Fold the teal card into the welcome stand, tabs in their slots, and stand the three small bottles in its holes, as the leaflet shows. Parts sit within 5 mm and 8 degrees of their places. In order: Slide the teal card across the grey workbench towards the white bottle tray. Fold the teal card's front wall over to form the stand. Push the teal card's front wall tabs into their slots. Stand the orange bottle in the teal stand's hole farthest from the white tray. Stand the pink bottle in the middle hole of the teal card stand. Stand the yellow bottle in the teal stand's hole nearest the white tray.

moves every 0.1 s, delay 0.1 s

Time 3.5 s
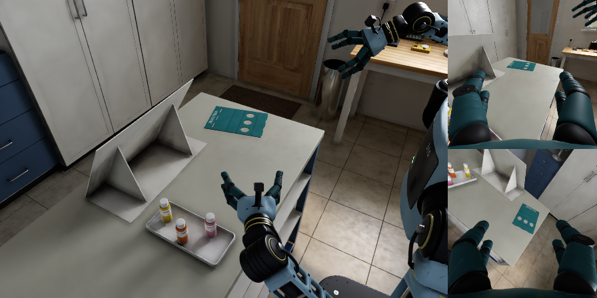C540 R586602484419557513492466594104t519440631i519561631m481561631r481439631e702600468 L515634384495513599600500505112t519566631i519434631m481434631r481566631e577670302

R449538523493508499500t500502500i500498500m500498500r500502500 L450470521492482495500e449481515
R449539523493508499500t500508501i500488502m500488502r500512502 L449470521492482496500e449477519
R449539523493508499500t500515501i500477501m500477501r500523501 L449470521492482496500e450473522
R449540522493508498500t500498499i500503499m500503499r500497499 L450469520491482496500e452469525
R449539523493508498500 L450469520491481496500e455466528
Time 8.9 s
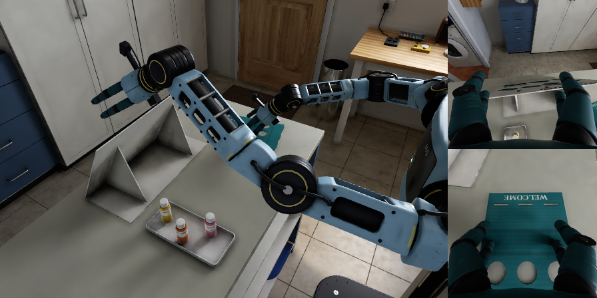C540 R523680498437575522534501594100t519442631i519558631m481559631r481442632e633632490 L439594415435558550561500580112t519566631i519434631m481434631r481566631e530599347

R530504459498504496500m500496501
R530504459498504495500
R530504459498505495500m500495502
R530504459498505495500r500500499
R530504459498505496500
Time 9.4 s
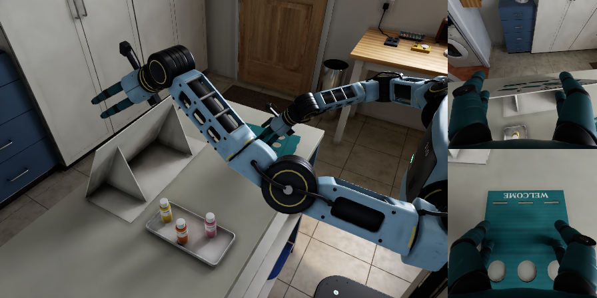C540 R535680481443578524541501591100t519442631i519558631m481559631r481442632e639632491 L439594415435558550560500580112t519566631i519434631m481434631r481566631e530599347

R530504460498505496500
R530504460497505496500m500494501
R530504461497505496500e499505498
R529504462497505496500e497505498
R527504464498505496500
